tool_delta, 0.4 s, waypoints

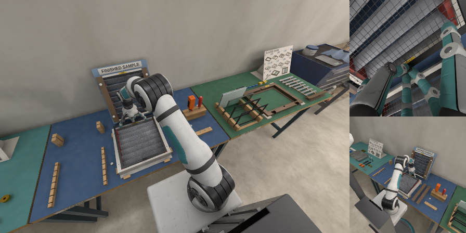R -306 741 595, -7 100 7, -37 -9 92, 0, tips 0 -9 147, 94 -30 143, 6 4 147, -6 4 146, -89 -29 145. Base. Camera 845, 0 77 64, 100 0 0

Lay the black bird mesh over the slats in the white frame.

R498499519506500500518t498529477i500500500m497481488r504480487l499500499 B500500500
